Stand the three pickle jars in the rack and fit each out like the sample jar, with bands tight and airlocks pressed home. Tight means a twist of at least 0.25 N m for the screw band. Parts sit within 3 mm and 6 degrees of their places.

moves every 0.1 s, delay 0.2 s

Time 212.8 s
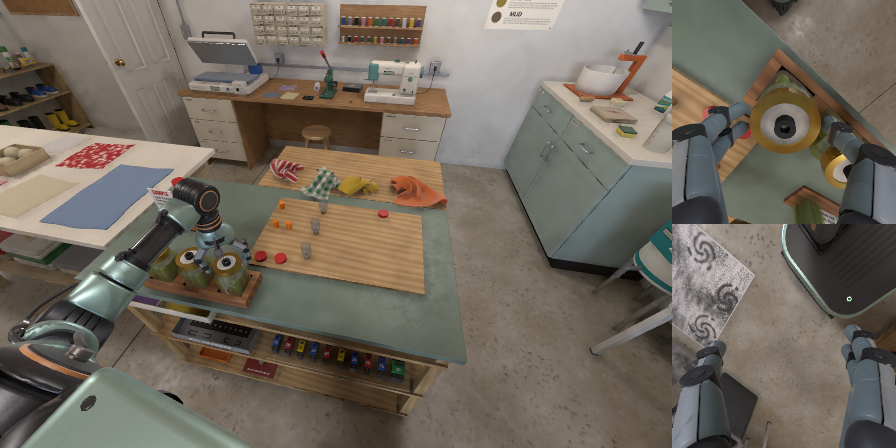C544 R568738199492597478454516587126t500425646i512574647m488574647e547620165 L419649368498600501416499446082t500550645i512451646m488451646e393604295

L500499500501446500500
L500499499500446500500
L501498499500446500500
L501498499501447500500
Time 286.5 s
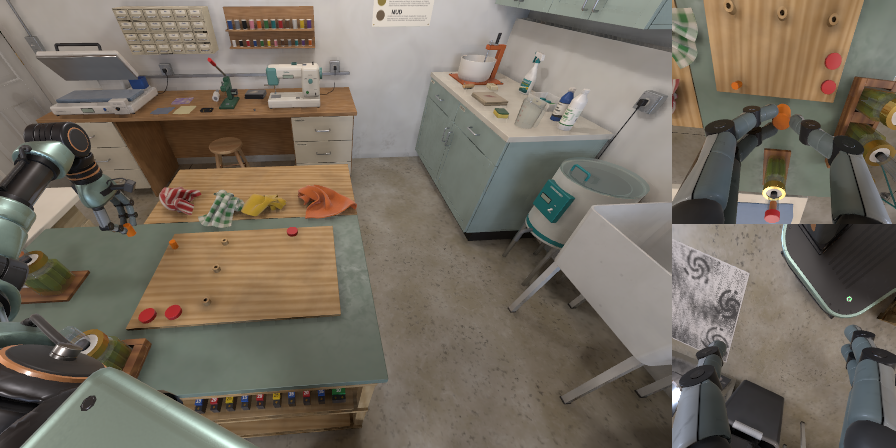C544 R568738200492597478454516587126t500425646i512574647m488574647e547620165 L359621374498600500507500400011t500514645i512486646m488486646e378572299

B492498510
B480493527
B467488545
B458484557
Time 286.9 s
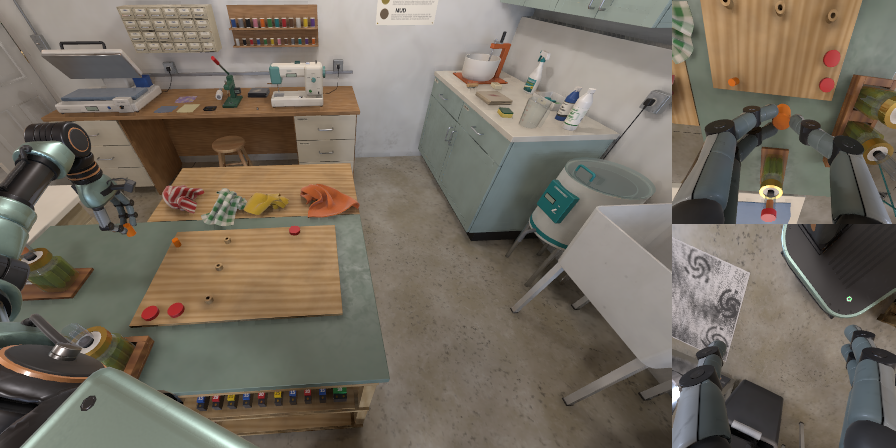C544 R568738198492597477454516587126t500425646i512574647m488574647e547620162 L359622373498600499508499400011t500514645i512486646m488486646e378572297

B455483560
B457484558
B464487549
B476491533
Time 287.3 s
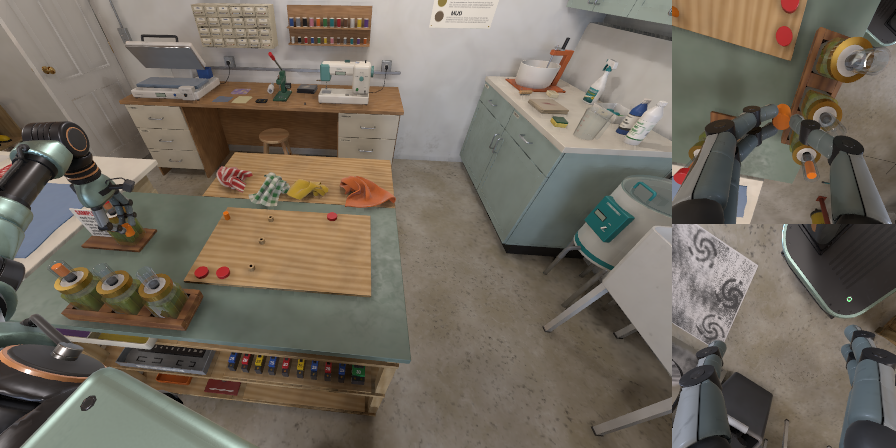C543 R569738200492597478454516587126t500425646i512574647m488574647e549620167 L359621375498600500508501400011t500514645i512486646m488486646e379572301

B491497513
hold
hold
hold
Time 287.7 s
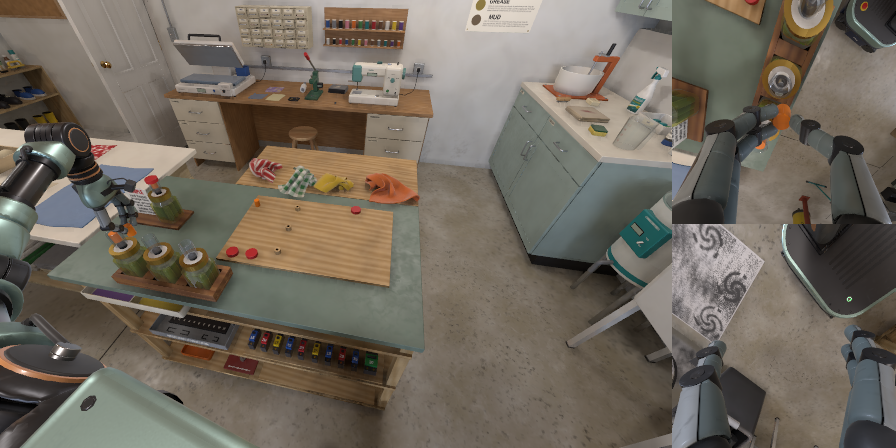C543 R568738201492597478454516587126t500425646i512574647m488574647e548621167 L359621375498600501508501400011t500514645i512486646m488486646e379573302

hold
hold
hold
hold
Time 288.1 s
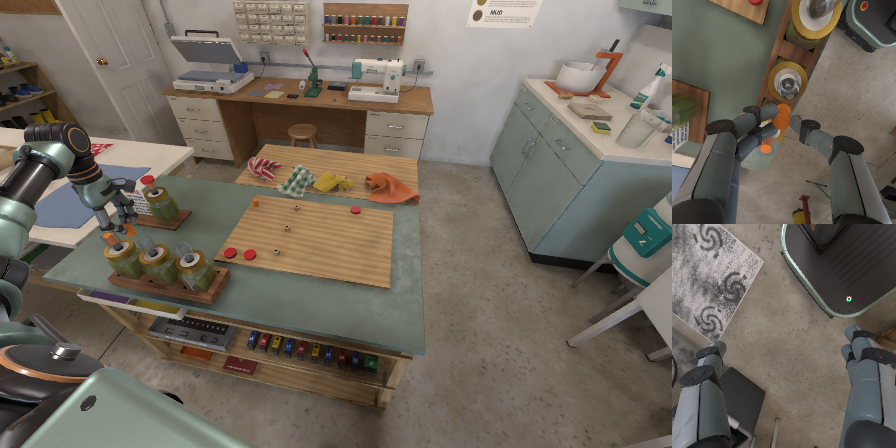C544 R568738199492597478454516587126t500425646i512574647m488574647e548620165 L359621374498600500508500400011t500514645i512486646m488486646e379572299

hold
hold
L503499499
L511500498
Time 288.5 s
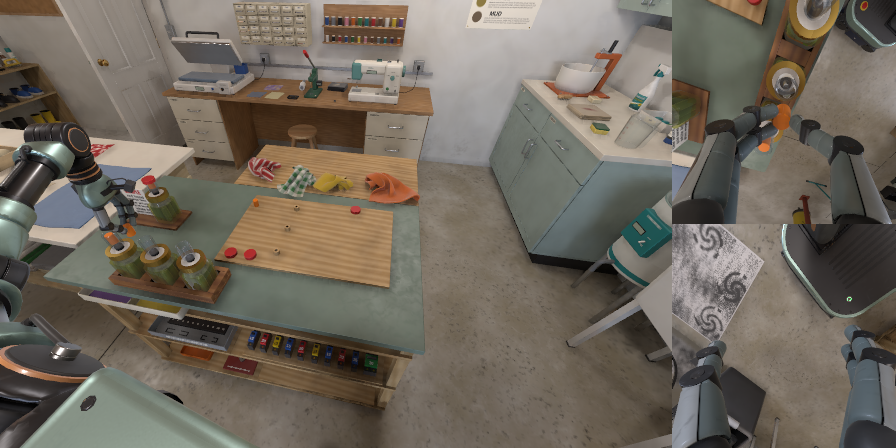C544 R568738199492597478454516587126t500425646i512574647m488574647e547620164 L359621374498600500508500400011t500514645i512486646m488486646e379573299

L519503498
L517511498t500492497i500508497m500508497
L510519499
L504519499
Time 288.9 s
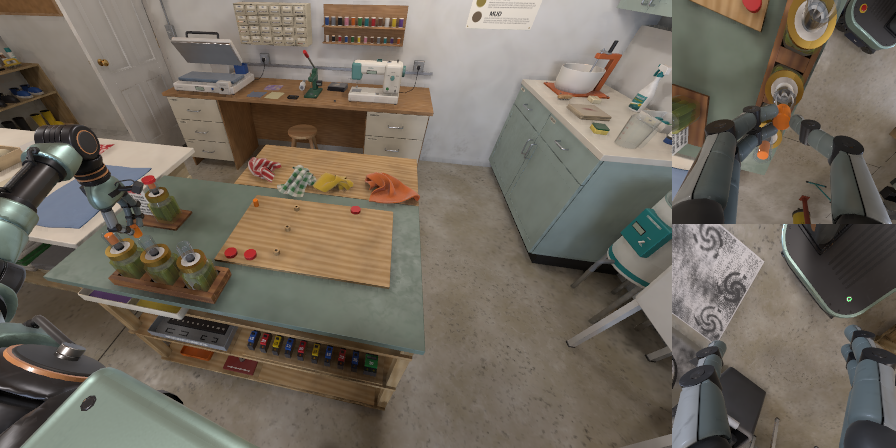C544 R568738200492597478454516587126t500425646i512574647m488574647e547620165 L364623374498600500507500400011t500514645i512486646m488486646e378572299

L501513499
hold
hold
hold
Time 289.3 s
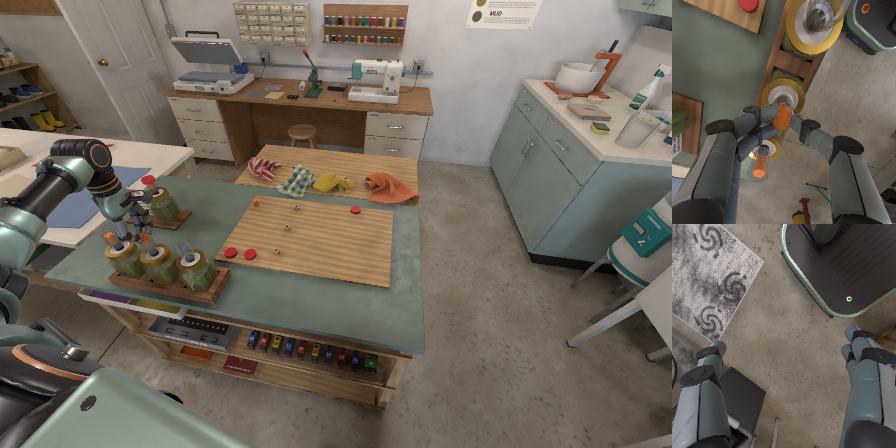C544 R568738199492597478454516587126t500425646i512574647m488574647e548620165 L365630374498600500508500400011t500514645i512486646m488486646e378575297

L501499499
Lt500493498i500506498m500506498
Lt500498499i500502499m500502499
Lt500501500i500499500m500499500
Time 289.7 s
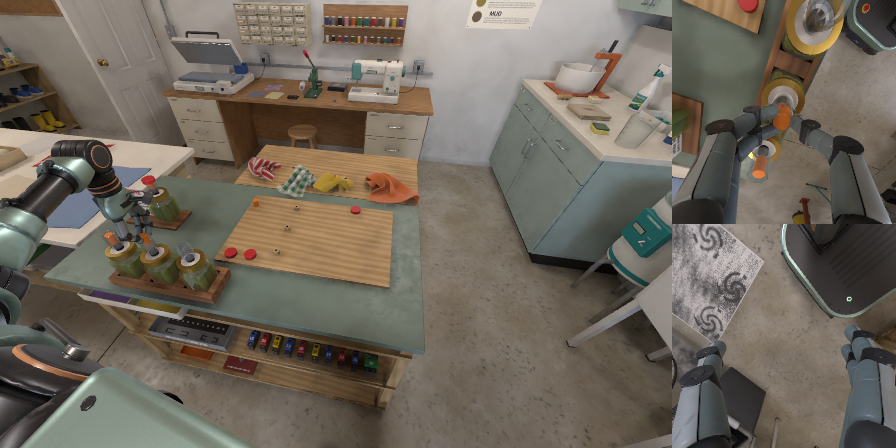C544 R568738200492597478454516587126t500425646i512574647m488574647e547620165 L365630374498600500508500400011t500514645i512486646m488486646e378575297

Lt500502500i500498500m500498500
Lt500503500i500497500m500497500
Lt500504500i500496500m500496500
Lt500507500i500493500m500493500
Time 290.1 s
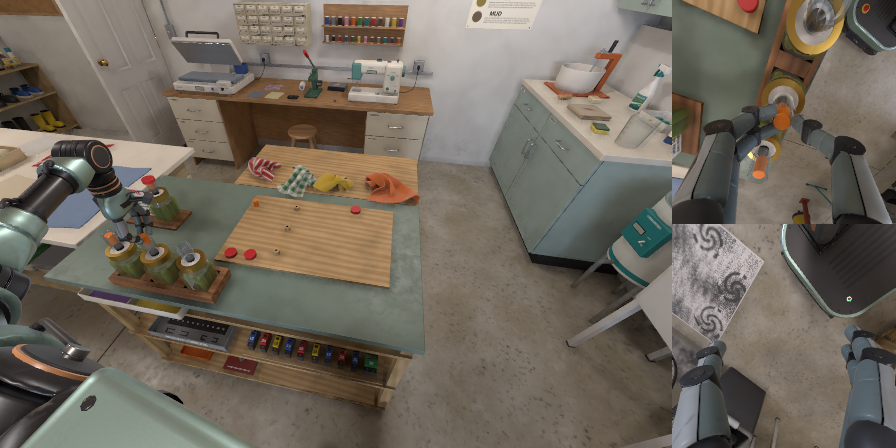C544 R568738200492597478454516587126t500425646i512574647m488574647e547620165 L365630374498600500508500400016t500517645i512484646m488484646e378575297

hold
hold
Lm500498500
L501498499
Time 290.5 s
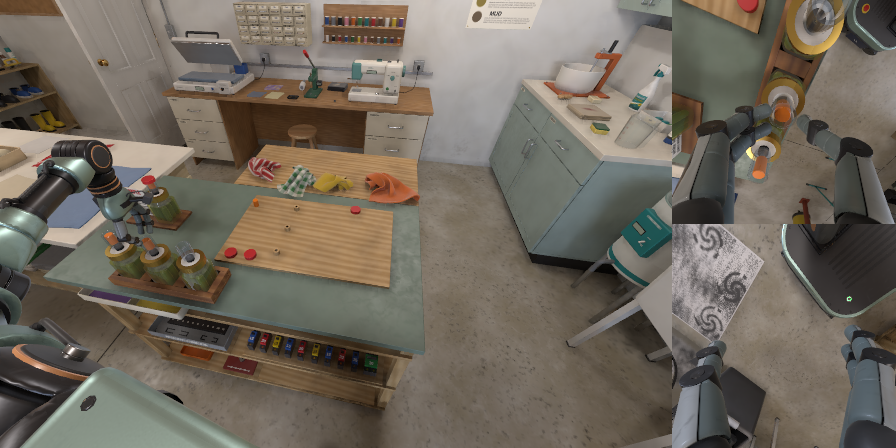C544 R568738199492597478454516587126t500425646i512574647m488574647e547620165 L365630374498600500508500400028t500523645i512478646m488478646e378575297

L498494500500499500500
L496490501
L497492501
L499496499
hold
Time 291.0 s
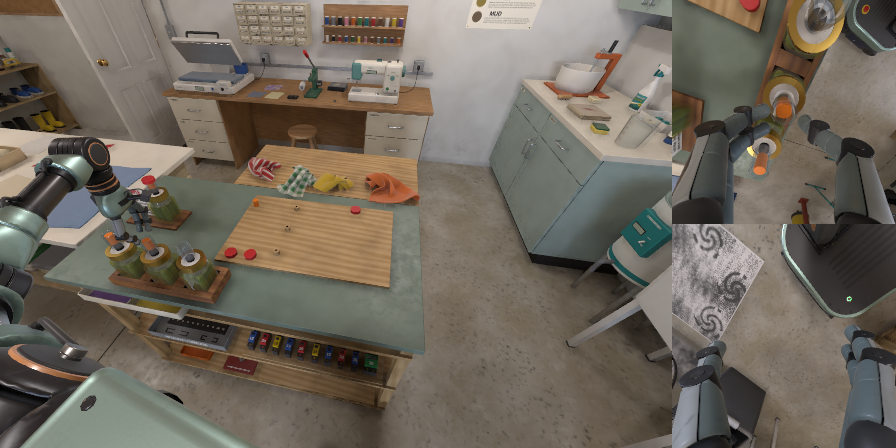C544 R568738200492597478454516587126t500425646i512574647m488574647e547620165 L364628374498600500508500400030t500524645i512477646m488477646e379575299

L500498499500500501500
L501499499
hold
hold
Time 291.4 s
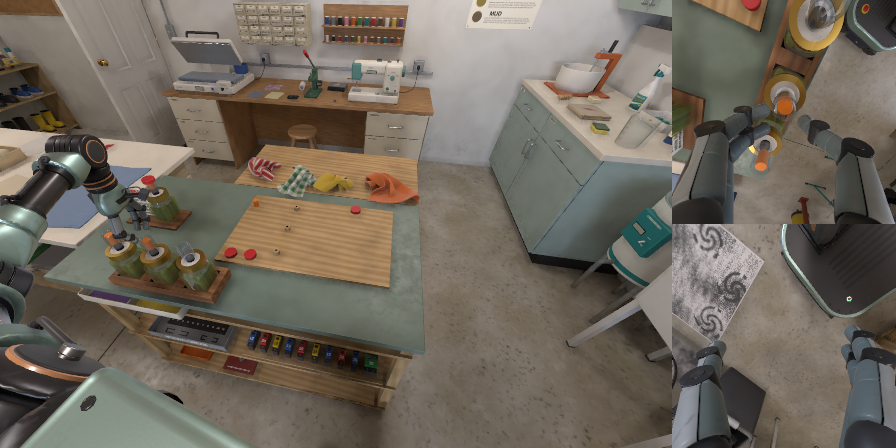C544 R568738200492597478454516587126t500425646i512574647m488574647e547620165 L364627374498600500508500400030t500524645i512477646m488477646e379575299

B498504495
B496512487
B493522477
B491531468
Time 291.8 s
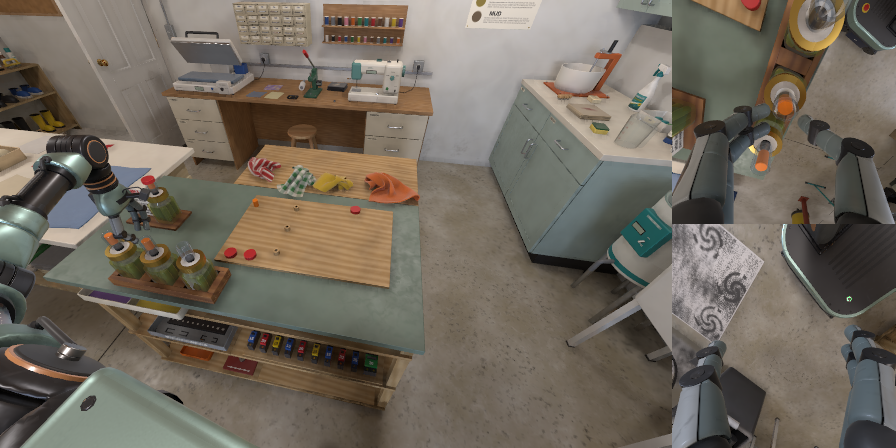C544 R567738199492597478454516587126t500425646i512574647m488574647e545620164 L363627374497600500508500400030t500524645i512477646m488477646e377575299

B488539459
B487547451
B485554444
B484558439
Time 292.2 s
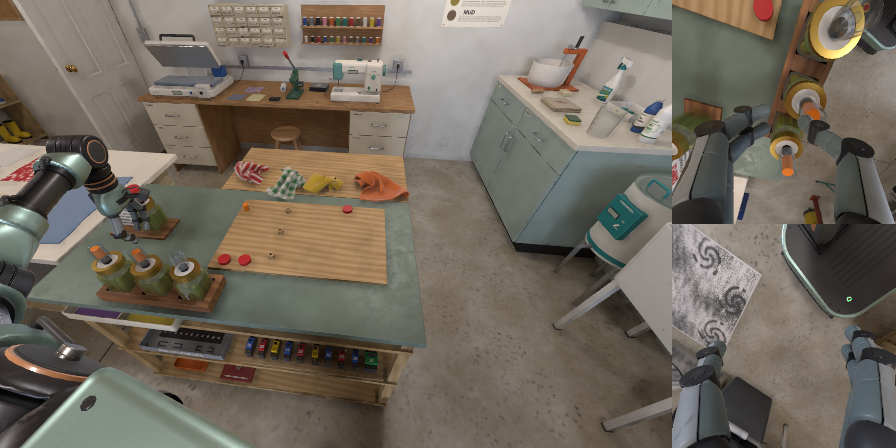C544 R567738200492597478454516587126t500425646i512574647m488574647e547620165 L363627374497600500508500400030t500524645i512477646m488477646e378575299

B483561435
B483566430
B482568428
B482568429
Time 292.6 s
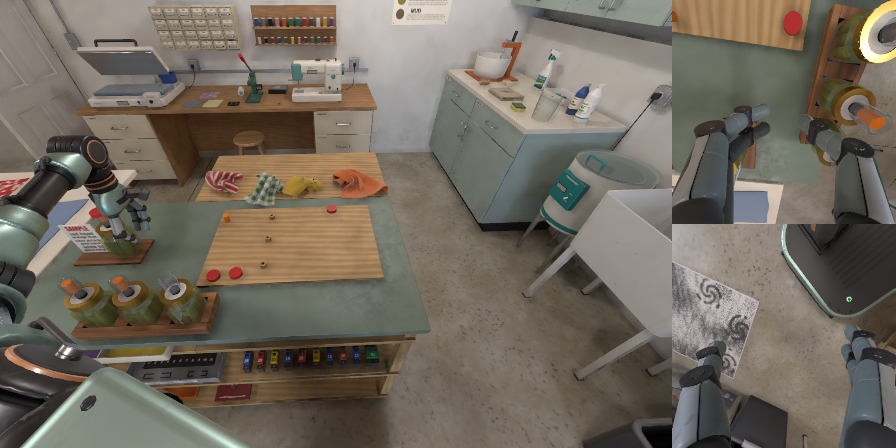C544 R568738200492597478454516587126t500425646i512574647m488574647e542620164 L363627374498600500508500400030t500524645i512477646m488477646e377575303

B482568429
B482568428
B483564433
B484560437
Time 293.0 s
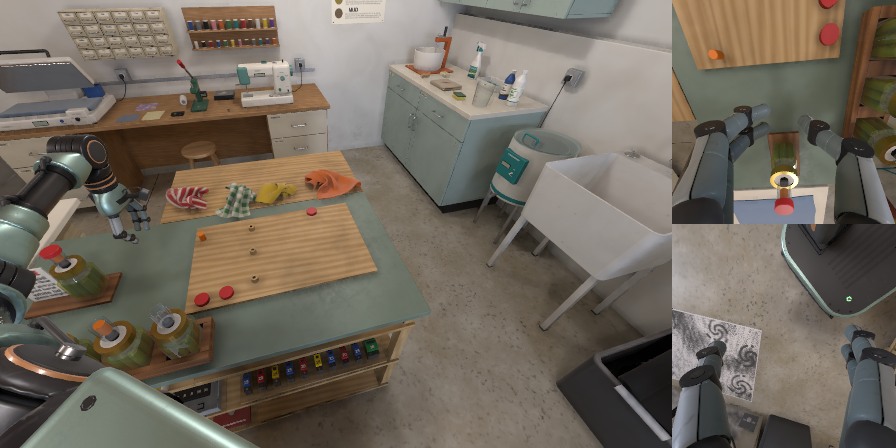C544 R568738200492597478454516587126t500425646i512574647m488574647e547620165 L364627375498600500508500400030t500524645i512477646m488477646e379575299

B485554443
B487548449
B489540457
B490533465
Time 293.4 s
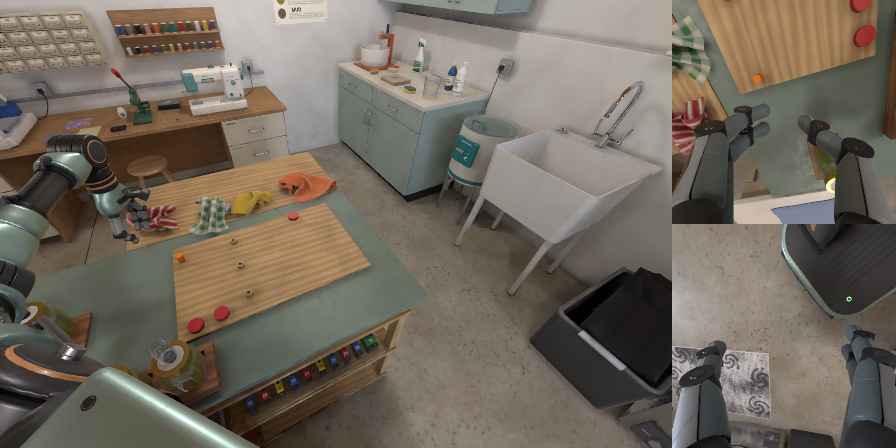C544 R569738199492597478454516587126t500425646i512574647m488574647e545620164 L364628374498600500508500400030t500524645i512477646m488477646e379575301

B492524475
B495516483
hold
hold
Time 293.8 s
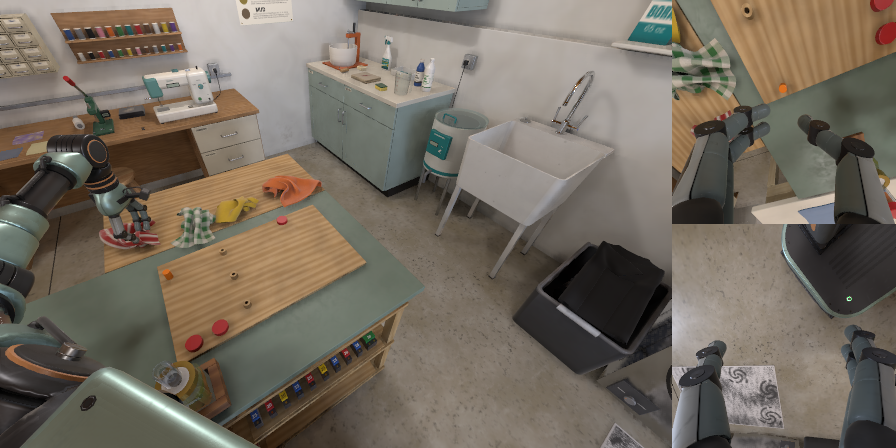C544 R569738199492597478454516587126t500425646i512574647m488574647e548620164 L364628374498600499508500400030t500524645i512477646m488477646e379575299

hold
hold
hold
hold
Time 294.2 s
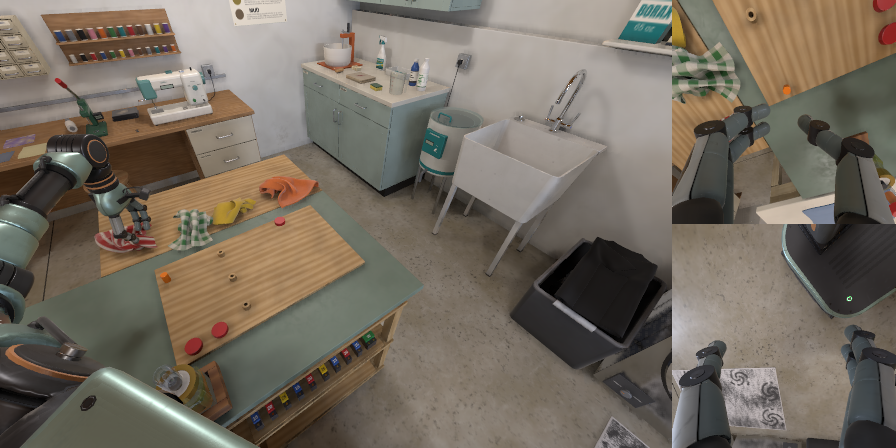C544 R568738199492597478454516587126t500425646i512574647m488574647e547620165 L364627374497600500508500400030t500524645i512477646m488477646e378575299

hold
hold
hold
hold
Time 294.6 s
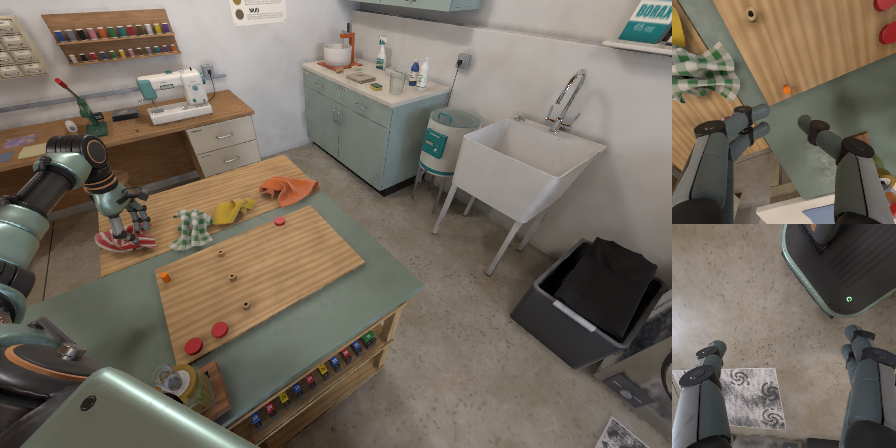C544 R568738199492597478454516587126t500425646i512574647m488574647e548620165 L364628374498600500508500400030t500524645i512477646m488477646e379575299

hold
L499517498
L498535497
L499547496
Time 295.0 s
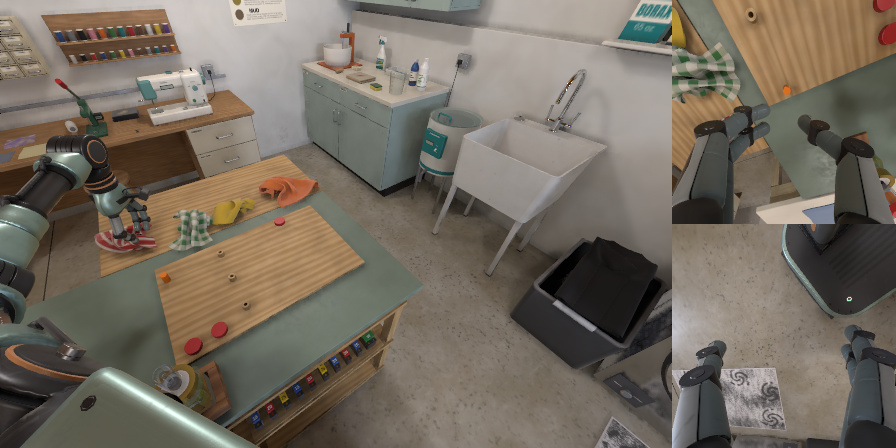C544 R568738200492597478454516587126t500425646i512574647m488574647e547620165 L363628374498600500508500400030t500524645i512477646m488477646e379576298

L500550496
L499551496
L498550496
L499548496
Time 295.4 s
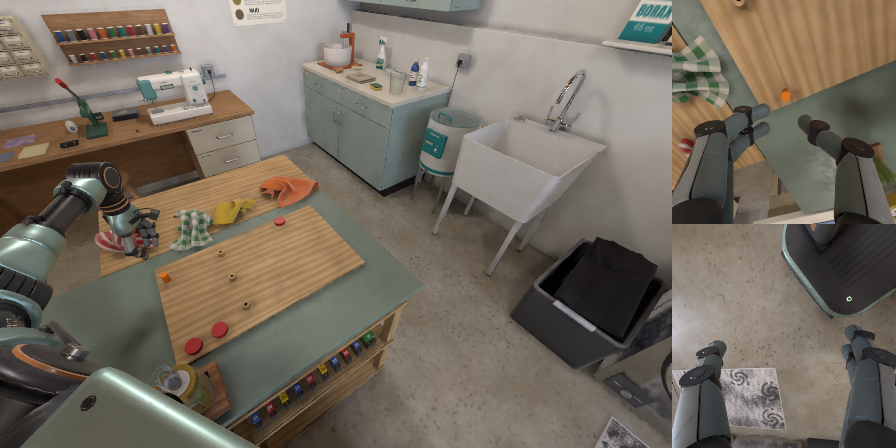C544 R568738200492597478454516587126t500425646i512574647m488574647e547620165 L363649373498600499508500400030t500524645i512477646m488477646e383586298

L499542497
L500531498
L500520499
L500509499
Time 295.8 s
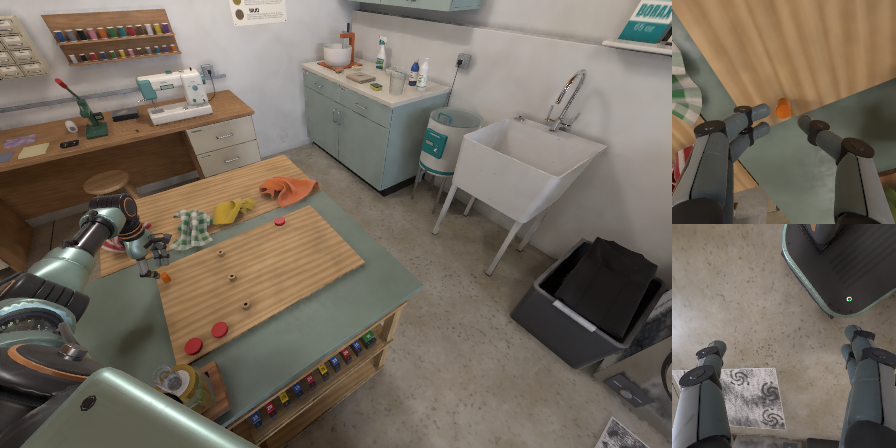C544 R568738199492597478454516587126t500425646i512574647m488574647e547620165 L362668372498600499508499400030t500524645i512477646m488477646e390594301

L501502499
hold
hold
L499497498t500496500i500503500m500504500
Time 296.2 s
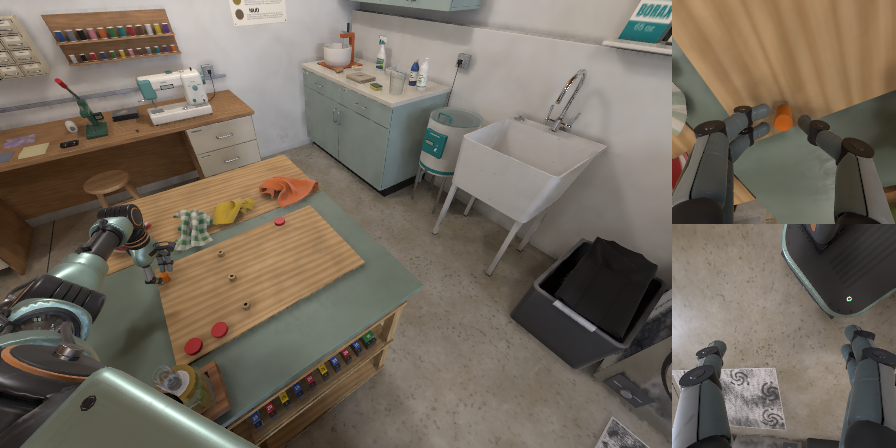C544 R568738199492597478454516587126t500425646i512574647m488574647e547620165 L362672372498600500508500400030t500524645i512477646m488477646e391595301

L499496497t500489500i500511500m500512500
Lt500489500i500511500
Lt500499500i500501500m500501500
Lt500496499i500503499m500503499
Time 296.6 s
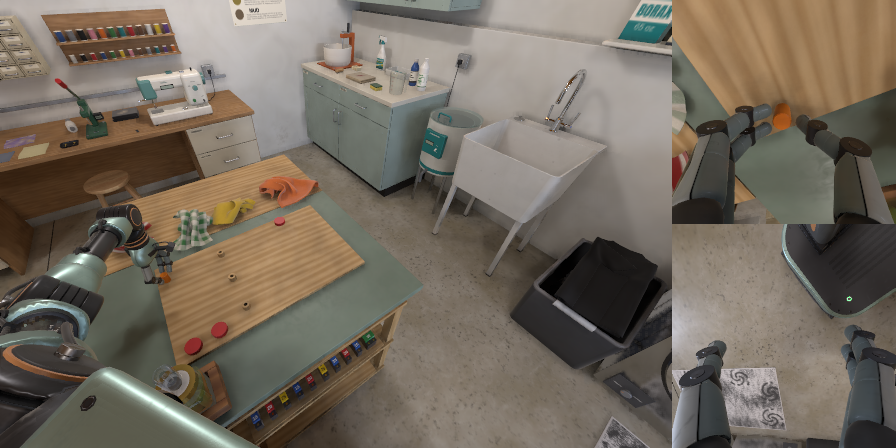C544 R568738199492597478454516587126t500425646i512574647m488574647e547620165 L361672371498600500508500400017t500517645i512483647m488483647e390595300

Lt500492496i500505497m500506497
Lt500489496i500508497m500508497
Lt500491496
L501496499i500507498m500507498
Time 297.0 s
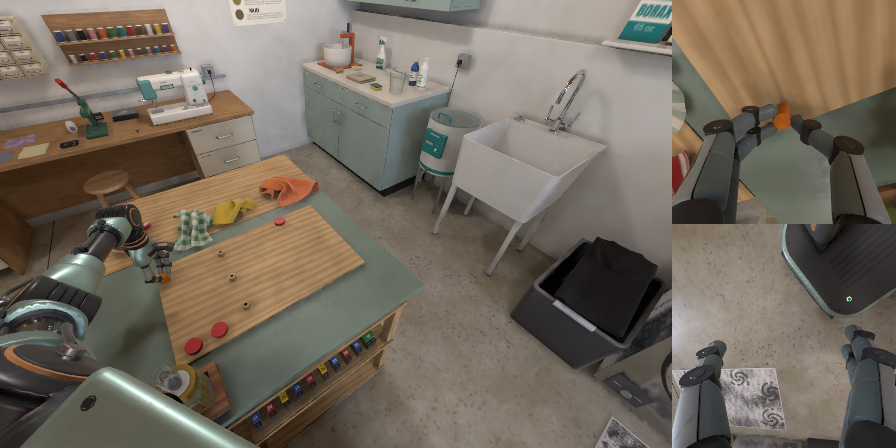C544 R568738200492597478454516587126t500425646i512574647m488574647e547620165 L361672371498600500508500400012t500514645i512485646m488486646e390595300

L505483499
L510468499
L523459497m500508497
L535456495500500499500
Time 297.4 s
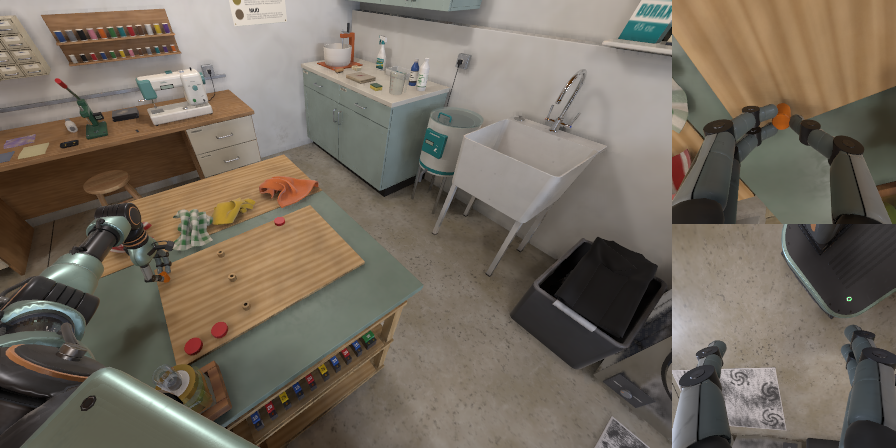C544 R568738199492597478454516587126t500425646i512574647m488574647e547620164 L363667371497600500508500400011t500514644i512485646m488486646e386592298

L542455493
L542456493
L543456494
L544456494500501499500
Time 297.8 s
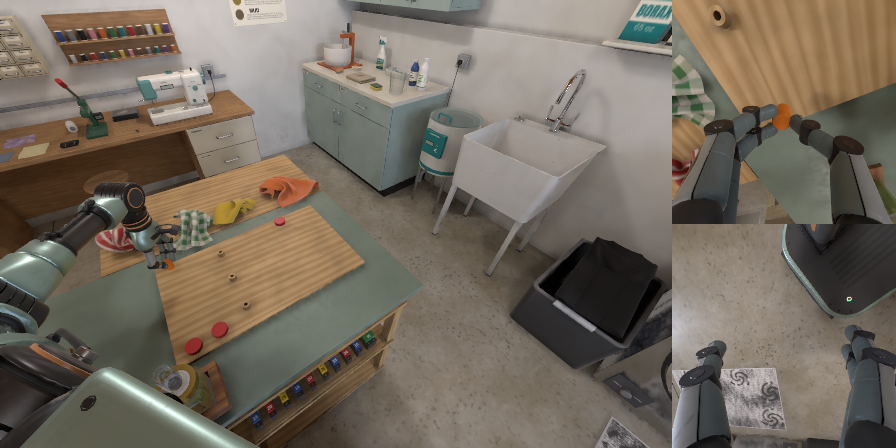C544 R568738200492597478454516587126t500425646i512574647m488574647e547620165 L377649370497600500508500400011t500514644i512485646m488486646e377580293

L544455493
L542455492
L535461492
L525471492
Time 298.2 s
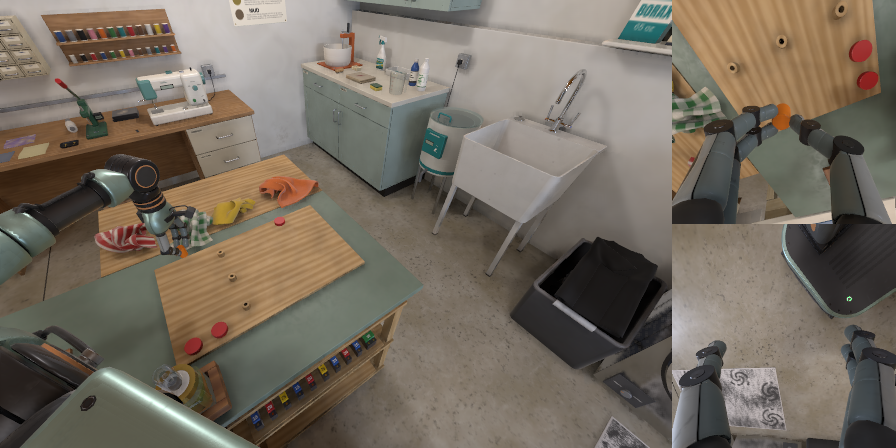C544 R568738200492597478454516587126t500425646i512574647m488574647e547620165 L395631367497600500507500400011t500514644i512485646m488486646e374568294

L513484494
L504494498
hold
hold
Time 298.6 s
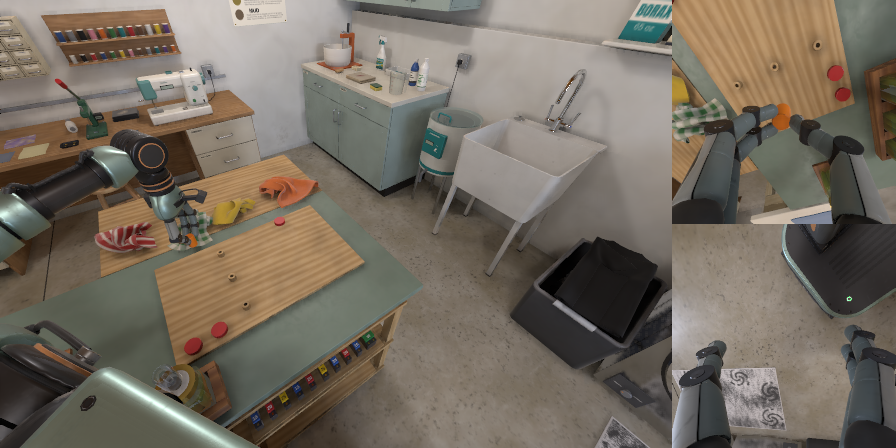C544 R568738200492597478454516587126t500425646i512574647m488574647e547620165 L403621364498600500507500400011t500514644i512485646m488486646e374565294

hold
hold
B501498503
B502492510
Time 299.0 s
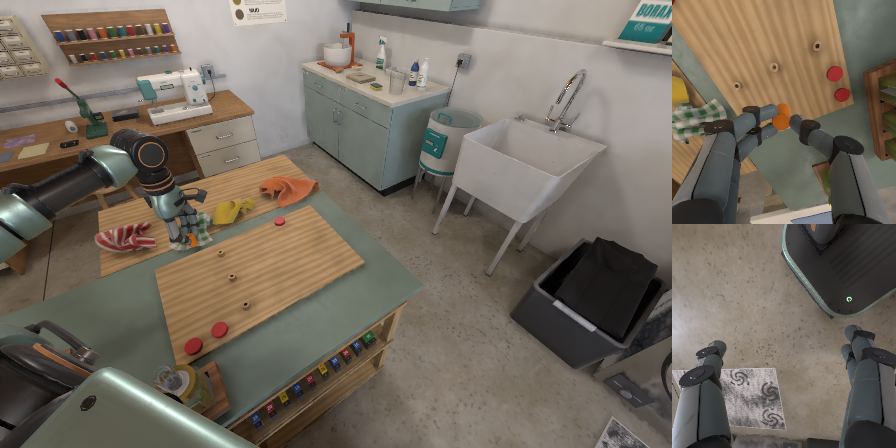C544 R568738200492597478454516587126t500425646i512574647m488574647e547620165 L404621364498600500507500400011t500514644i512485646m488486646e374566294

B505483521
B508474533
B511466544
B513459553
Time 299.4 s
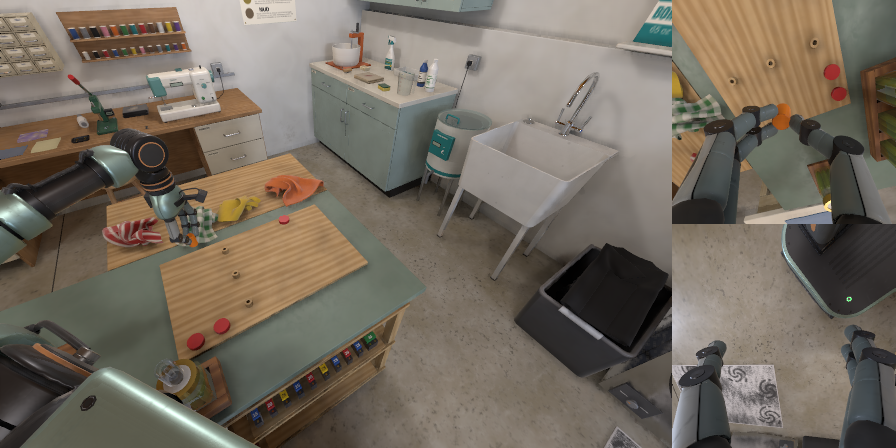C544 R569738199492597478454516587126t500425646i512574647m488574647e549620164 L405622364499600500507500400011t500514644i512485646m488486646e376566294

B515453561
B517448568
B519443575
B520441577
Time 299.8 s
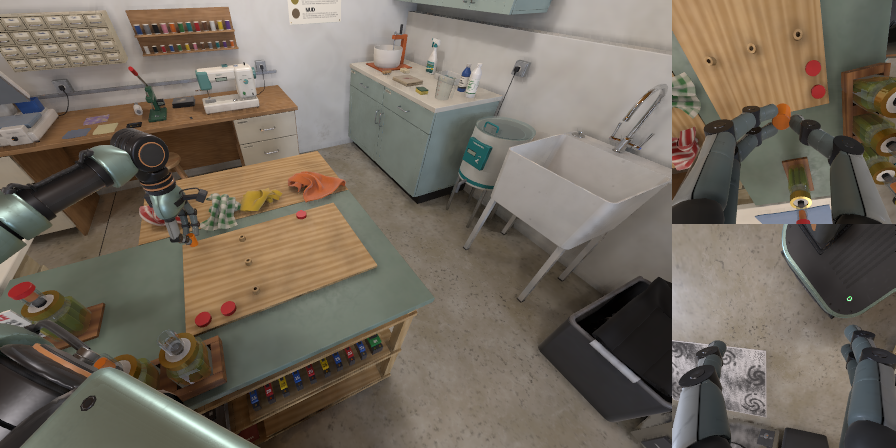C544 R568738200492597478454516587126t500425646i512574647m488574647e543620164 L404621364498600500507500400011t500514644i512485646m488486646e374566298

B522438581
B522438581
B522439581
B520442577
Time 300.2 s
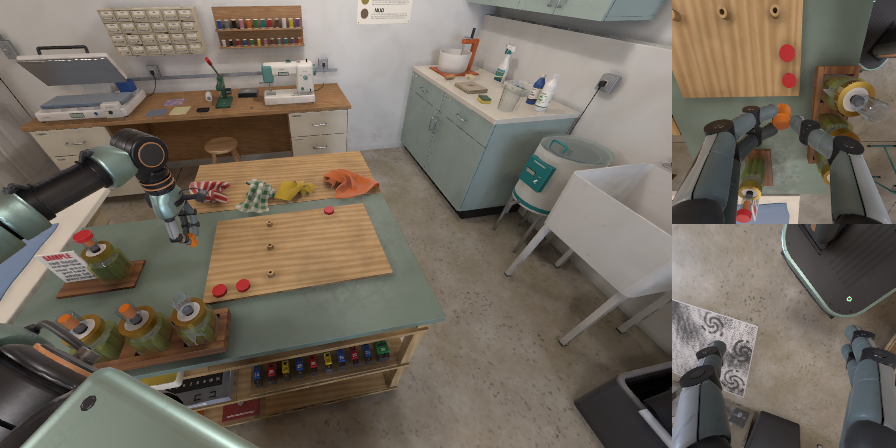C543 R568738200492597478454516587126t500425646i512574647m488574647e547620165 L404621364498600500507500400011t500514644i512485646m488486646e374566295

B519446572
B516452564
B514457557
B512463549
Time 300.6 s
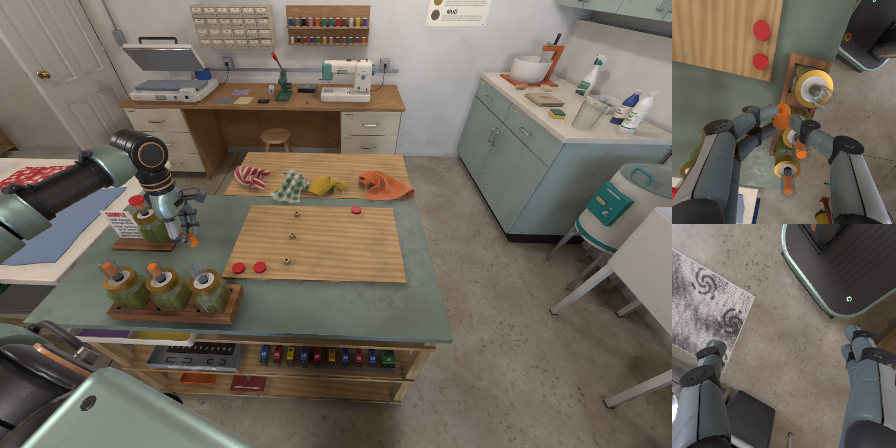C544 R567738200492597478454516587126t500425646i512574647m488574647e546620165 L403621364498600500507500400011t500514644i512485646m488486646e373566295

B509470538
B506479527
B503488515
hold
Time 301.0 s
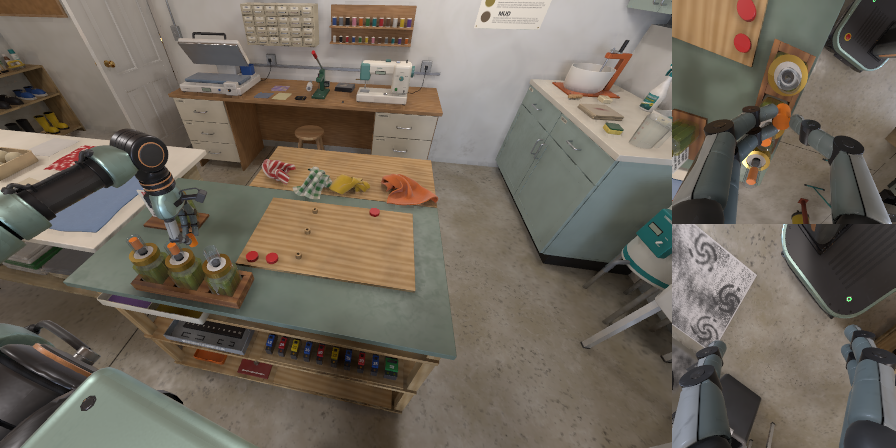C544 R567738200492597478454516587126t500425646i512574647m488574647e545620165 L403621364498600500507500400011t500514644i512485646m488486646e373566296

hold
hold
hold
hold
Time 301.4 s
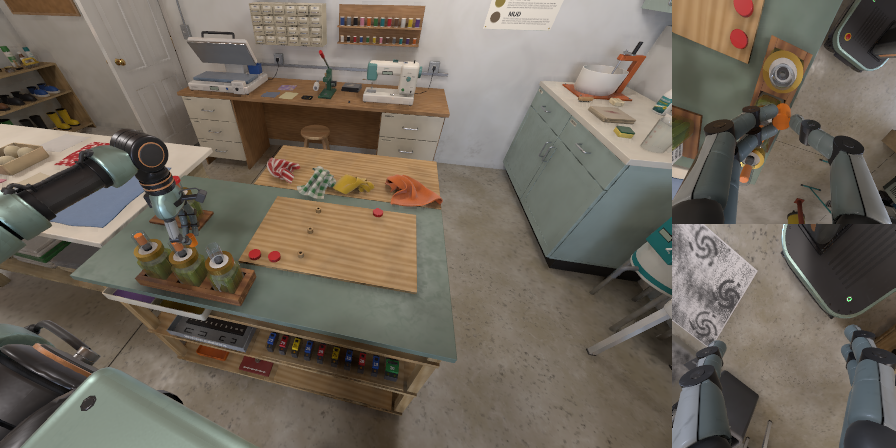C544 R568738200492597478454516587126t500425646i512574647m488574647e548620165 L404621364498600500507500400011t500514644i512485646m488486646e374566294

hold
hold
hold
hold
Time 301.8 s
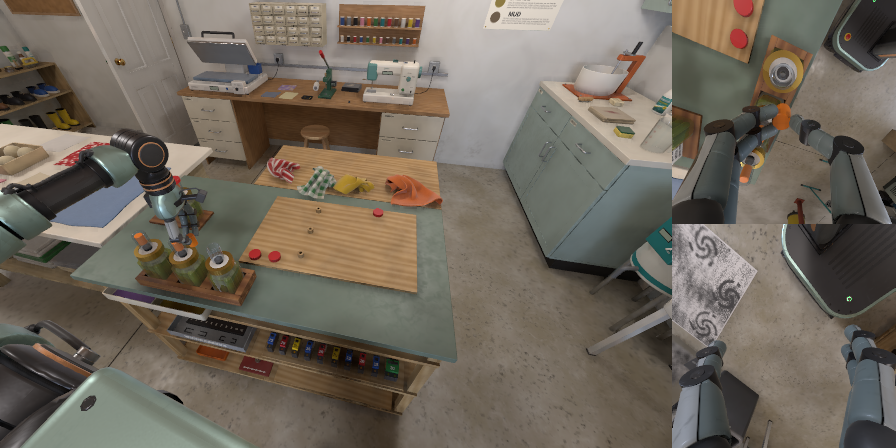C544 R568738200492597478454516587126t500425646i512574647m488574647e547620165 L404621364498600500507500400011t500514644i512485646m488486646e374566294

L510501501
L521502502500501500500
L526506504
L521514503
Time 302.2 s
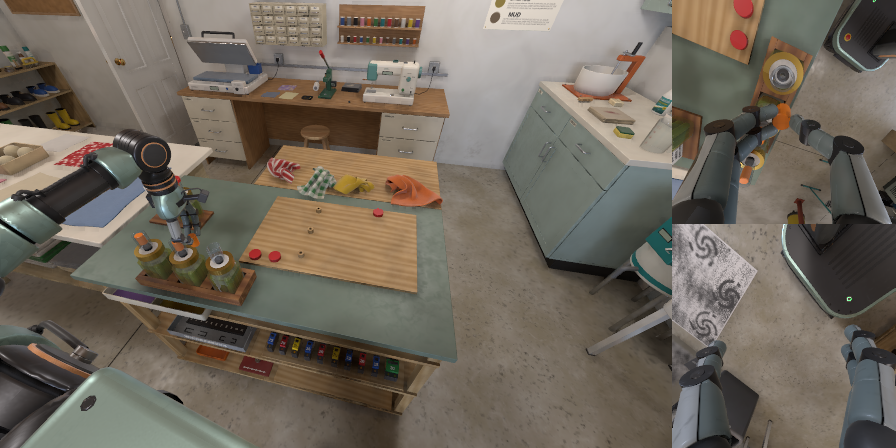C544 R568738200492597478454516587126t500425646i512574647m488574647e548620165 L408622365499600500507500400011t500514644i512485646m488486646e378577297

L515519501499501500500
L507518499
L502512498
hold
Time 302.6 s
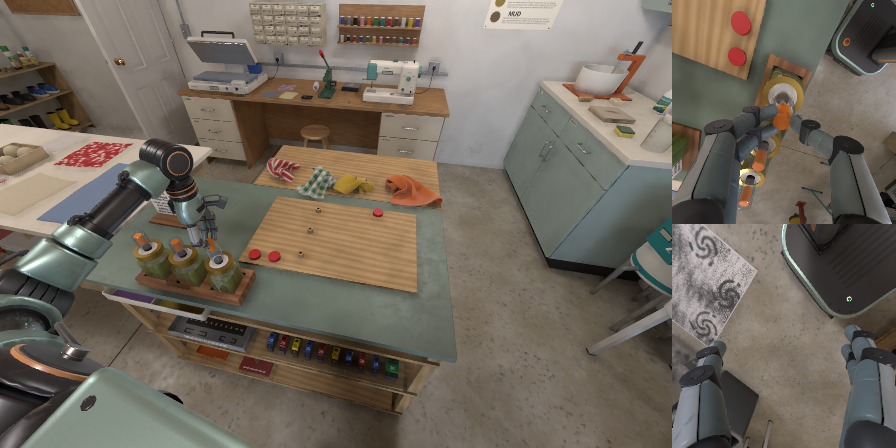C544 R568738199492597478454516587126t500425646i512574647m488574647e547620165 L413629366499600499506499400011t500514644i512486646m488486646e385590298

L500500499
hold
hold
Lt500496499i500504499m500504499
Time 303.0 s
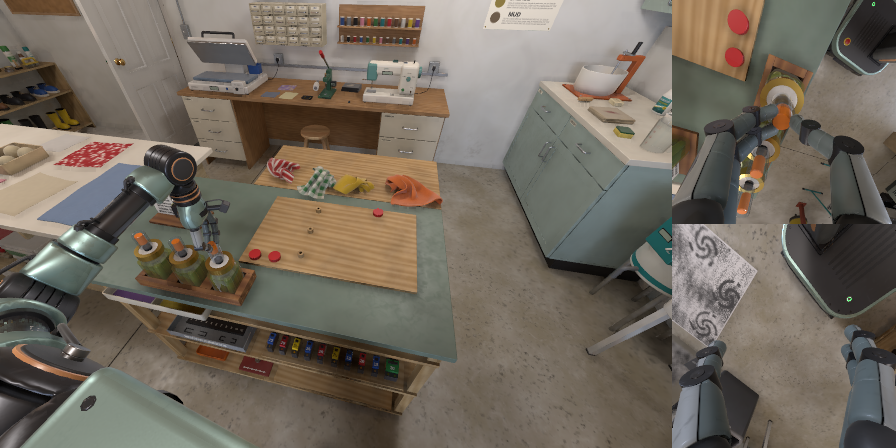C544 R568738200492597478454516587126t500425646i512574647m488574647e547620165 L413630366499600499506499400011t500514644i512486646m488486646e385590298

Lt500499500i500500501m500500501
Lt500501500i500498500m500498500
Lt500502500i500497500m500497500
Lt500503500i500496500m500496500
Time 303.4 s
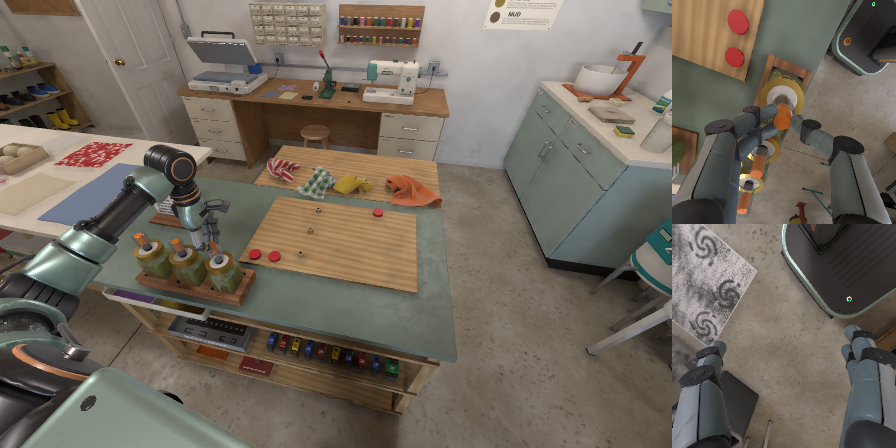C544 R568738200492597478454516587126t500425646i512574647m488574647e547620165 L413630366499600499506499400013t500516645i512485646m488486646e385590298

Lt500508500i500491500m500491500
Lt500517500i500480500m500479500
Li500477500m500477500
Lt500510500i500487500m500487500
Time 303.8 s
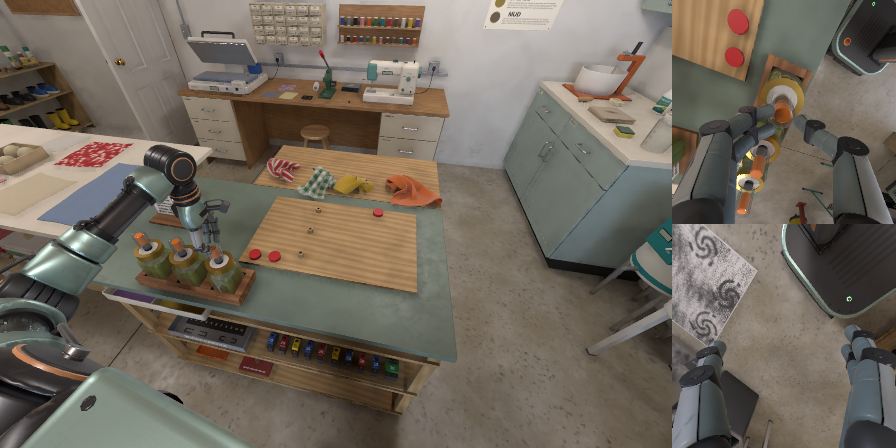C544 R568738200492597478454516587126t500425646i512574647m488574647e547620165 L413630366499600499506499400032t500525645i512476646m488476646e385590298

Li500498500m500498500
L498493502
L493482507
L481480518500499501500
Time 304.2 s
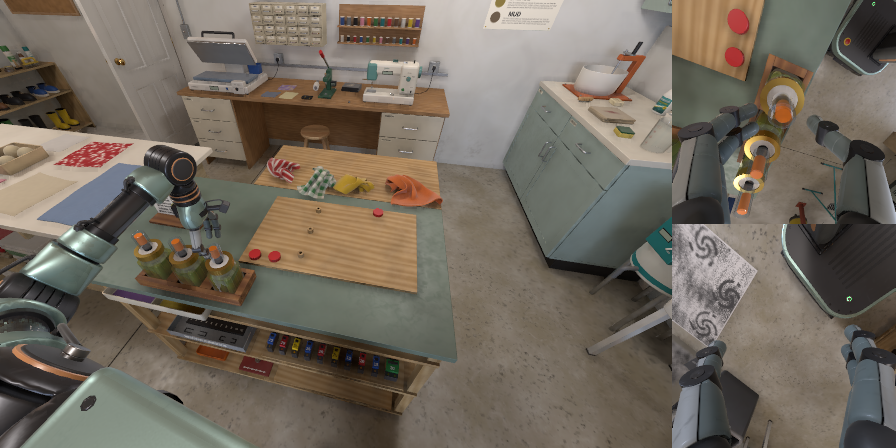C544 R568738200492597478454516587126t500425646i512574647m488574647e547620165 L413630366499600499506499400053t500535645i512465646m488465646e385590299

L468488530501498501500
L460496538501498500500
L458499541500498500500
L465506541
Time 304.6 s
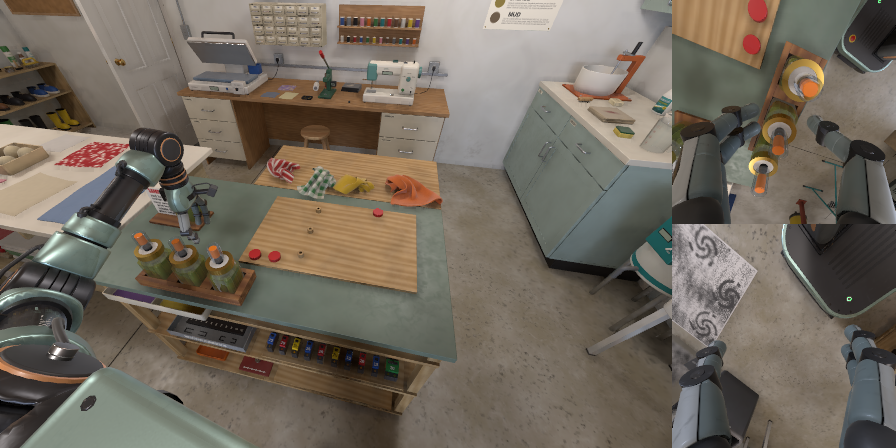C544 R568738200492597478454516587126t500425646i512574647m488574647e547620165 L403624376498600500507500400052t500535645i512465646m488466646e389590304

L479518537501498501500
L495530530501498502500
L515541519501498502500
L532546511
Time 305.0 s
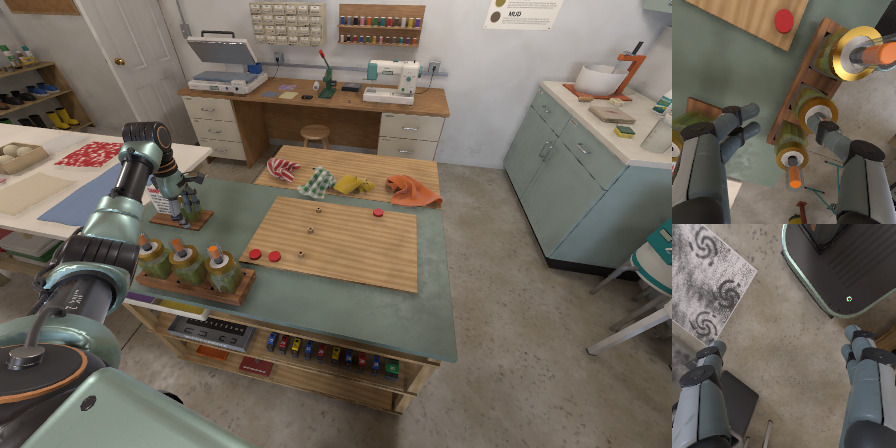C544 R568738199492597478454516587126t500425646i512574647m488574647e547620164 L391630392500600499511499401052t500535645i512465646m488466646e403588317

L541544506501498502500
L546537504501498501500
L550531501
L550525499501499500500
